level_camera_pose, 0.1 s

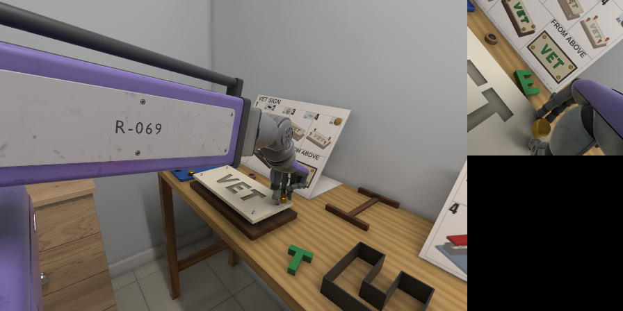R 135 326 556, 0 100 -1, 62 1 78, 31, tips 15 24 122, 24 71 123, 7 70 123, -9 31 78, -18 32 70. Base. Camera 391, 1 36 93, 100 -2 0
R534582389500600499562501578031t500500500i500500500m500500500r500500500l500500500 B500500500

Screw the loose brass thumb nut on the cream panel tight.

R534581389500600500522500597028t500502500i500496500m500498500r500499499l500500501
